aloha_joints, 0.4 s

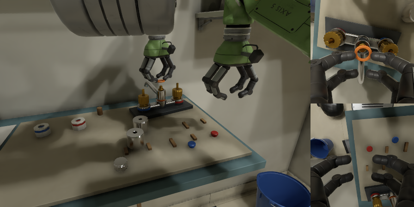R joints -15 -44 84 76 111 158 36, 383 -119 138, 0 0 -100, 0 100 0, 35, tips 19 -26 131, 18 25 131, -18 24 130, -18 -25 131. L joints -18 34 49 12 39 -117 -12, 625 18 128, 0 0 -100, -34 94 1, 24, tips 18 21 131, 18 -19 132, -18 -14 129, -18 15 130. Torso joints 786. Base. Camera -35 187 336, 89 -21 -41, -24 -97 -3
[-0.320, 0.597, 0.859, 0.204, 0.681, -2.042, -0.214, 0.19, 0.018, 0.021, 0.131, 0.018, -0.019, 0.132, -0.018, -0.014, 0.129, -0.018, 0.015, 0.130, -0.255, -0.760, 1.469, 1.323, 1.944, 2.755, 0.627, 0.28, 0.019, -0.026, 0.131, 0.018, 0.025, 0.131, -0.018, 0.024, 0.130, -0.018, -0.025, 0.131, 0.786, 0.000, 0.000, 0.000]

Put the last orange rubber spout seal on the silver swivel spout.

[-0.324, 0.604, 0.808, 0.216, 0.656, -1.995, -0.236, 0.08, 0.018, 0.018, 0.130, 0.018, -0.014, 0.129, -0.018, -0.014, 0.130, -0.018, 0.015, 0.129, -0.255, -0.760, 1.469, 1.323, 1.944, 2.755, 0.627, 0.28, 0.019, -0.026, 0.131, 0.018, 0.025, 0.131, -0.018, 0.024, 0.130, -0.018, -0.025, 0.131, 0.786, 0.000, 0.000, 0.000]
